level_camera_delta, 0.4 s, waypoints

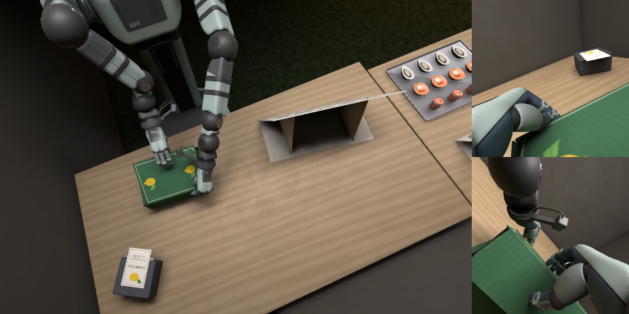R -286 817 321, 9 95 -30, 27 -32 -91, 49, tips 12 8 104, 18 70 105, 3 69 105, -10 70 102. L -203 883 207, -51 83 -24, -33 7 94, 0, tips 12 -53 98, 18 -37 104, 3 -39 103, -11 -39 102. Base. Camera 1732, -6 93 36, 100 6 0

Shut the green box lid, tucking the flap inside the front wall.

R501499496500500500486t502506500i500499500m500501500r500500500 L500501500t505484489i497517490m501507496r500501500 B500500500
